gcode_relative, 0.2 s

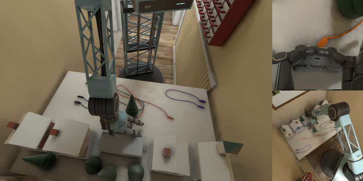R 726 -345 23, 4 8 -100, 28 96 8, 0, tips 0 -13 159, 30 113 167, 0 5 156, -30 105 171. Base. Camera 923 -321 676, -52 15 -84, 24 97 2

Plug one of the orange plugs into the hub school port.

G91 G1 X-0.9 Y4.5 Z0.4 A-1.5 B0.8 C-0.3 S0.0
M100 (thumb) 0.0 -3.4 2.0
M100 (index) 0.0 2.0 -1.8
M100 (middle) 0.0 3.9 2.2
M100 (ring) 0.0 3.5 -2.4
